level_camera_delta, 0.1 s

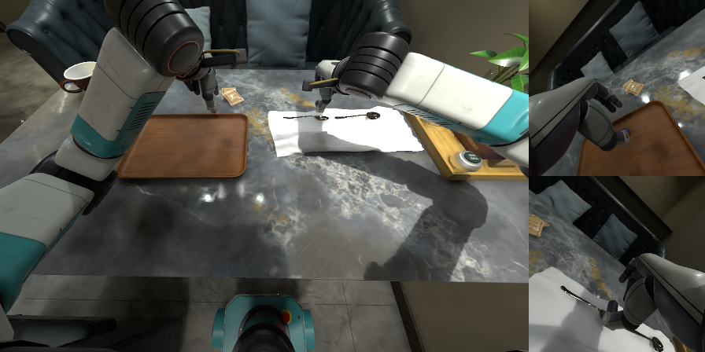R 144 297 438, -3 96 29, 0 -29 96, 19, tips 17 22 105, 17 74 105, 6 36 87, -8 32 78, -18 33 70. L -123 258 377, -2 99 14, 15 14 -98, 40, tips 15 -20 122, 24 -75 123, 6 -75 123, -9 -31 78, -18 -33 71. Camera 373, 0 85 53, 100 0 0

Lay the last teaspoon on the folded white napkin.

R509457496492501499501t500499500i500501500m500500500r500500500l500500500 L500500500500500500501t500500500i500500500m500500500r500500500l501500501
